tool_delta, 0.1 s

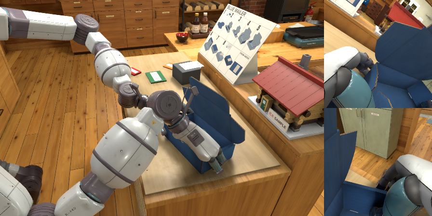R 157 562 525, 35 88 33, 52 11 -85, 24, tips 22 37 152, 30 80 153, 6 83 153. L 68 570 703, 50 37 -78, -85 0 -53, 119, tips 22 19 148, 30 -139 147, 6 -134 154. Base. Camera 1388, 0 57 82, 100 1 0

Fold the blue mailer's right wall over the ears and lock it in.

R499502502498500499482t500508499i499495499m500498500 L500500500500500500500t499500500i500499499m500505501 B500500500
